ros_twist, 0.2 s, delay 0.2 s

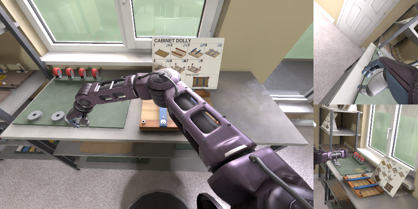R 492 216 86, 1 0 -100, 30 95 0, 28, tips 12 19 104, 20 59 105, 5 60 105, -8 33 55, -18 32 50. Base. Head -15 49. Camera 122 -22 559, 64 -17 -75, -26 -97 0

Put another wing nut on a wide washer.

twist: {linear: {x: 0.018, y: 0.004, z: -0.012}, angular: {x: 0.00, y: 0.02, z: 0.00}}
gripper: {position: 0.028}
thumb: {thumb_x: 0.000, thumb_y: 0.000, thumb_z: 0.000}
index: {index_x: 0.000, index_y: 0.000, index_z: 0.000}
middle: {middle_x: 0.000, middle_y: 0.000, middle_z: 0.000}
ring: {ring_x: 0.000, ring_y: 0.000, ring_z: 0.000}
little: {little_x: 0.000, little_y: 0.000, little_z: 0.000}
cmd_vel: {linear: {x: 0.214, y: 0.043}, angular: {z: 0.00}}
head: {pan: 0.00, tilt: 0.00}
